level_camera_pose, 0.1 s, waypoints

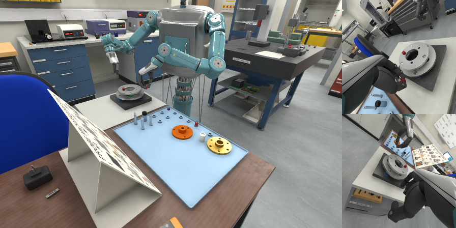R -354 400 1126, 0 100 0, 39 0 -92, 30, tips 16 16 107, 16 78 108, 6 44 74. L -129 394 919, 1 100 0, 97 -1 25, 7, tips 16 -36 124, 24 -57 126, 6 -58 125. Base. Camera 514, 2 53 85, 100 -3 0
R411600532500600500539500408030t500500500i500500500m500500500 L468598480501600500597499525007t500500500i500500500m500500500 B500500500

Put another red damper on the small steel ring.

R411600531501600500539500408030 L460598486501600499598500521000t503485495i498509497m500506497
